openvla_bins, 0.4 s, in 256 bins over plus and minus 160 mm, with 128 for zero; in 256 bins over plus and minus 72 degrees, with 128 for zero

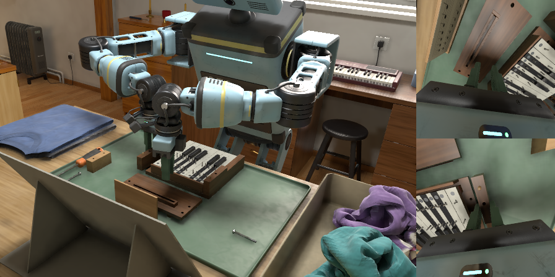R -178 37 1237, -5 89 45, -85 -27 44, 19. L -109 92 1046, -5 90 44, 21 -42 88, 24. Base. Camera 649, 5 -89 -44

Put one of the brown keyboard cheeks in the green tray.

128 133 131 128 128 128 1 175 119 149 131 80 104 63 128 128 128
